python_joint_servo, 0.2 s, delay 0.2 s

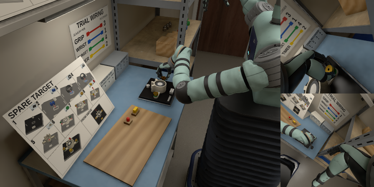R joints 119 83 -54 132 -104 134 -135, 266 -184 434, -34 7 -94, 92 -19 -34, 81, tips 13 -10 103, 18 89 104, 3 90 105. L joints 62 10 -64 89 51 -102 101, 470 -101 56, 0 0 -100, -98 21 0, 19, tips 13 -24 104, 20 -54 104, 5 -56 105. Torso joints 256. Base. Camera 274 894 712, 26 -75 -61, -95 -32 0
right.servo_j([2.081, 1.449, -0.942, 2.304, -1.816, 2.332, -2.357])
right.gripper.move(0.081)
right.move_thumb(0.013, -0.010, 0.103)
right.move_index(0.018, 0.089, 0.104)
right.move_middle(0.003, 0.090, 0.105)
left.servo_j([1.087, 0.169, -1.117, 1.546, 0.894, -1.776, 1.760])
left.gripper.move(0.019)
left.move_thumb(0.013, -0.024, 0.104)
left.move_index(0.020, -0.054, 0.104)
left.move_middle(0.005, -0.056, 0.105)
torso.move(0.256)
base.move(0.000, 0.000, 0.000)

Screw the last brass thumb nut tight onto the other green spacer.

right.move_middle(0.003, 0.089, 0.105)
left.servo_j([1.084, 0.175, -1.127, 1.544, 0.881, -1.745, 1.734])
left.gripper.move(0.004)
left.move_thumb(0.014, -0.036, 0.101)
left.move_index(0.019, -0.050, 0.103)
left.move_middle(0.005, -0.049, 0.102)
